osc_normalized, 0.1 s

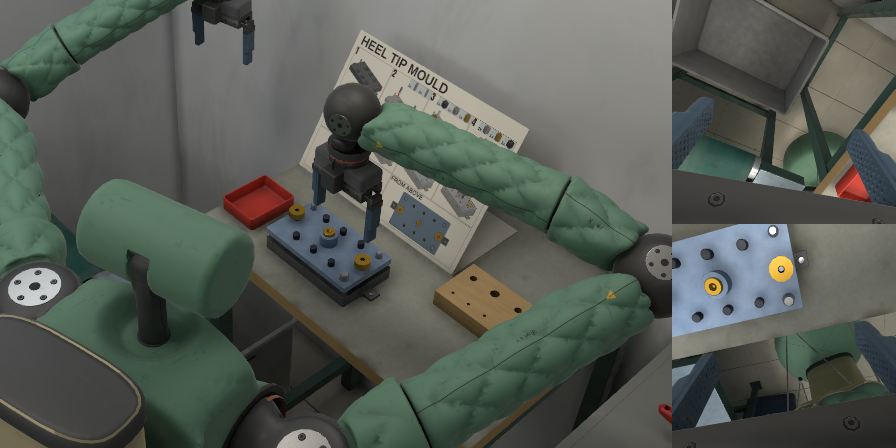R 505 -20 192, 0 0 -100, -24 -97 0, 110. L 797 453 189, 0 0 -100, 0 -100 0, 110. Camera -594 -631 1283, 65 37 -66, 54 -84 6

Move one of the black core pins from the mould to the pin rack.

[0.004, 0.043, -0.001, 0.000, 0.000, 0.000, -1.00, 0.000, -0.001, 0.000, 0.000, 0.000, 0.000, -1.00]
